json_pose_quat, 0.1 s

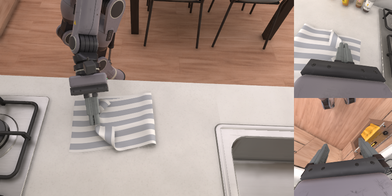R 341 12 605, 0 0 -100, 0 100 0, 94. L 438 728 412, 46 71 -53, 84 -55 0, 2. Camera 533 1007 972, -38 -36 -85, -73 69 3
{"right": {"position": [0.341, 0.012, 0.605], "rotation": [0.000, 0.001, -1.000, 0.000], "gripper": 0.094}, "left": {"position": [0.438, 0.728, 0.412], "rotation": [0.233, -0.768, -0.415, -0.428], "gripper": 0.002}}

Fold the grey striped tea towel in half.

{"left": {"position": [0.439, 0.727, 0.413], "rotation": [0.242, -0.774, -0.405, -0.422], "gripper": 0.005}}
